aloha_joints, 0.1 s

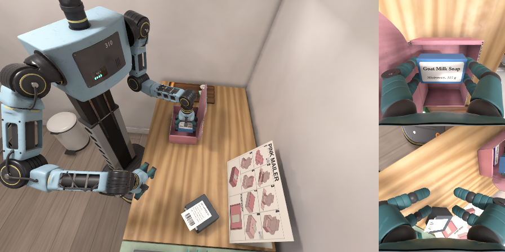R joints 14 43 -28 103 67 -82 -62, 422 -186 184, -1 44 -90, -1 90 44, 36, tips 19 -26 111, 19 26 111, -19 26 110, -19 -26 111. L joints -5 -11 0 108 -11 -102 25, 378 198 121, 0 0 -100, -88 -47 0, 80, tips 19 48 131, 19 -48 131, -19 -48 131, -19 48 131. Torso joints 887. Base. Camera 689 -361 950, -28 54 -79, 85 53 6
[-0.091, -0.184, 0.001, 1.879, -0.186, -1.781, 0.436, 0.72, 0.019, 0.048, 0.131, 0.019, -0.048, 0.131, -0.019, -0.048, 0.131, -0.019, 0.048, 0.131, 0.252, 0.746, -0.481, 1.800, 1.174, -1.440, -1.081, 0.33, 0.019, -0.026, 0.111, 0.019, 0.026, 0.111, -0.019, 0.026, 0.110, -0.019, -0.026, 0.111, 0.887, 0.000, 0.000, 0.000]

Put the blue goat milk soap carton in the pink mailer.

[-0.098, -0.180, 0.009, 1.824, -0.178, -1.718, 0.441, 0.58, 0.019, 0.031, 0.131, 0.019, -0.020, 0.129, -0.019, -0.020, 0.129, -0.019, 0.021, 0.129, 0.251, 0.746, -0.481, 1.801, 1.174, -1.440, -1.081, 0.33, 0.019, -0.027, 0.110, 0.019, 0.026, 0.110, -0.019, 0.025, 0.110, -0.019, -0.027, 0.110, 0.887, 0.000, 0.000, 0.000]
